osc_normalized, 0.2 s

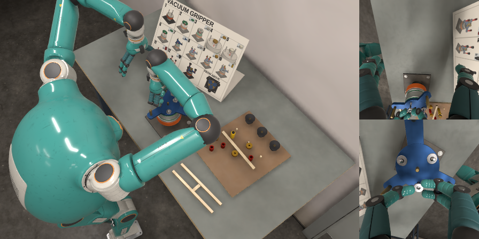R 378 32 145, 0 0 -100, -82 -57 0, 11, tips 0 -16 130, 12 11 130, -12 12 131. L 384 217 164, -1 0 -100, 100 9 -1, 126, tips 0 84 140, 12 -83 141, -12 -83 141. Base. Camera 63 -672 1284, 25 44 -86, 87 -50 0

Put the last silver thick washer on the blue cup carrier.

[0.000, 0.000, -0.009, 0.000, 0.000, 0.000, 1.00, 0.000, -0.006, 0.006, 0.000, 0.006, 0.004, 0.000, 0.010, 0.005, 0.000, 0.000, 0.000, 0.000, 0.000, 0.000, -1.00, 0.000, 0.000, 0.000, 0.000, 0.000, 0.000, 0.000, 0.000, 0.000, 0.000, 0.000, 0.000]
